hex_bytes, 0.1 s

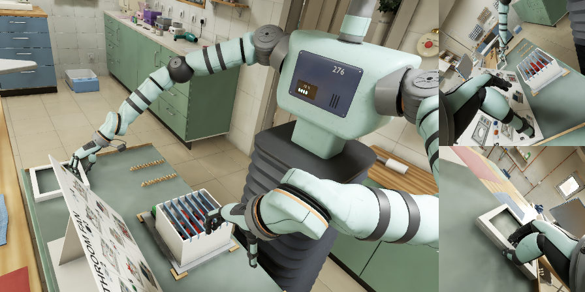R -383 635 796, -14 98 -10, -80 -17 -58, 8, tips 14 31 103, 18 51 104, 3 51 104. L 79 407 354, 0 100 1, 72 0 -70, 81, tips 13 10 103, 18 -89 104, 3 -90 105. Base. Camera 1512, 7 51 86, 99 -14 0

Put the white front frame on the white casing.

80A7FD7FD800800800FFF800800800800800800800800800800800800800800800000800800800800800800800800800800800800
